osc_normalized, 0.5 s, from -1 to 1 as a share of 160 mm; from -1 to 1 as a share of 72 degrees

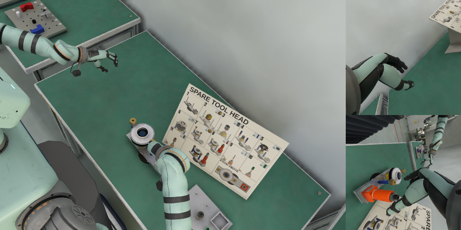R 392 -141 216, 45 5 -89, -13 99 -1, 60, tips 13 -11 103, 14 87 105, 5 37 65. L 478 288 212, 40 -20 -89, -88 19 -43, 34, tips 13 -16 105, 20 -62 106, 5 -62 105. Base. Camera 88 -429 1080, 42 36 -83, 75 -65 10

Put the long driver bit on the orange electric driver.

[-0.051, -0.079, 0.103, 0.039, 0.034, -0.022, 0.06, 0.000, 0.102, 0.010, -0.006, -0.113, 0.008, 0.000, 0.000, 0.000, 0.000, 0.000, 0.000, 0.000, 0.000, 0.000, 0.17, 0.000, 0.000, 0.000, 0.000, 0.000, 0.000, 0.000, 0.000, 0.000, 0.000, 0.000, 0.000]
